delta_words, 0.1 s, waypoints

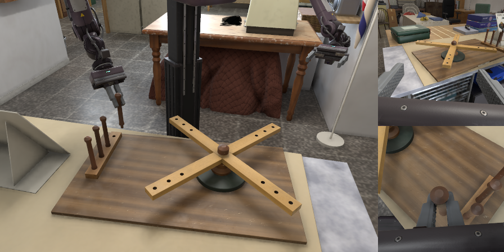R -231 453 823, 42 72 -55, -79 0 -61, 14. L 543 379 1055, -63 12 -77, -77 6 64, 110. Base. Camera 645, 1 55 83, 100 -2 0

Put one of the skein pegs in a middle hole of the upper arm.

R right 61 up 20 near 42 tipaway 0 close 13 L left 1 near 1 B500500500
